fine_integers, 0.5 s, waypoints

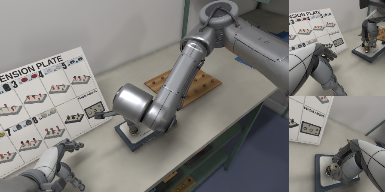R 547 -81 79, 0 0 -100, 77 -64 0, 22, tips 15 30 134, 26 69 136, 7 68 135, -11 47 60. L 532 128 78, -6 -46 -89, -91 40 -15, 104, tips 9 10 133, 25 -112 135, 6 -113 135, -11 -113 131. Base. Camera 189 160 601, 56 -47 -68, -67 -74 -4
54664,-8122,7914,-28448,-13307,53,2202,1525,3033,13396,2584,6917,13550,719,6792,13532,-1129,4677,6033,53214,12791,7799,14848,-23640,5246,10370,877,991,13309,2488,-11246,13485,647,-11256,13531,-1137,-11328,13127,0,0,0

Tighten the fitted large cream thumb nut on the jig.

54663,-8201,7845,-28450,-13307,57,3565,1425,2433,13396,2580,7557,13554,720,7656,13529,-1105,4355,7093,53211,12794,7800,14866,-23645,5195,10370,877,991,13309,2492,-11246,13485,647,-11256,13531,-1140,-11329,13127,69,-32,1
